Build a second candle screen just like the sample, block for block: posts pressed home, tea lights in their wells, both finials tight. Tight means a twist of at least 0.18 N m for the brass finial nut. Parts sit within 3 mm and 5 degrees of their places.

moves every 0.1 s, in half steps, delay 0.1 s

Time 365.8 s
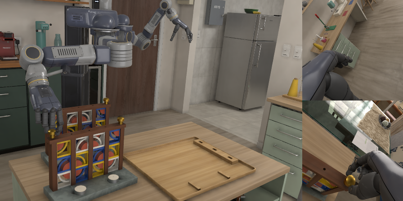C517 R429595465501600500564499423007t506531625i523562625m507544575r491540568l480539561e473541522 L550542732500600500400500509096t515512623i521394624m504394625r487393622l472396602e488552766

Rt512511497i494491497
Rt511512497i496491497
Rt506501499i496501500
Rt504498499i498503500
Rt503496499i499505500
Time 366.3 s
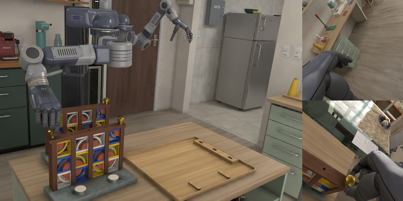C517 R429595465501600500564499423013t515528625i515566625m507544575r491540568l480539561e473541522 L550542732500600500400500509096t515512623i521394624m504394625r487393622l472396602e488552766

Rt500497500i502504500
Rt492499500i507502500
Rt485503500i513497500
Rt484508500i515493500
Rt489509500i510492500
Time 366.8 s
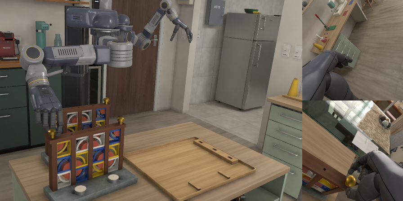C517 R429595465500600500564499423013t503528625i527567626m507544575r491540568l480539561e473541522 L550542732500600500400500509096t515512623i521394624m504394625r487393622l472396602e488552766

Rt499510500i502491499
Rt506511499i495489498
Rt510512499i493488497
Rt510507500i495493498
Rt510506499i495493497
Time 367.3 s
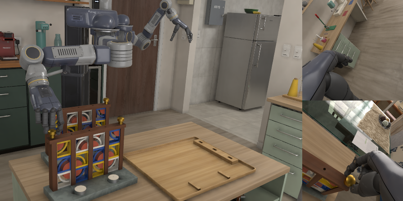C517 R429595465500600500564499423001t501535625i528559625m507544575r491540568l480539561e473541522 L550542732500600500400500509096t515512623i521394624m504394625r487393622l472396602e488552766

Rt511506499i495494497
Rt512507498i494494497
Rt512508498i493493497
Rt512508497i493493497
Rt512510497i494491497
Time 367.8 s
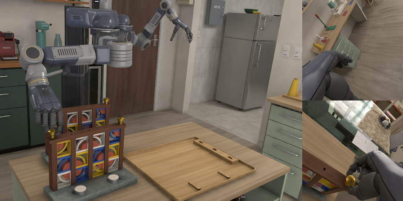C517 R429595465500600500564499423008t508530625i521563626m507544575r491540568l480539561e473541522 L550542732500600500400500509096t515512623i521394624m504394625r487393622l472396602e488552766

Rt511512496i495490497
hold
Rt504500500i497502500
Rt502496500i499505500
Ri500505500
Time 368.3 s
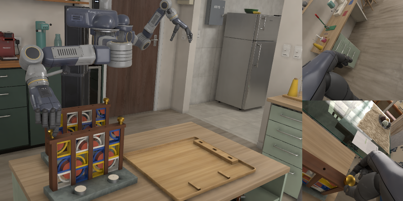C517 R429595465501600500564499423013t516527625i515567626m507544575r491540568l480539561e473541522 L550542732500600500400500509096t515512623i521394624m504394625r487393622l472396602e488552766

Rt496498499i505503499
Rt488501500i511499500
Rt483506500i515495500
Rt486508500i513493500
Rt495509499i506492499
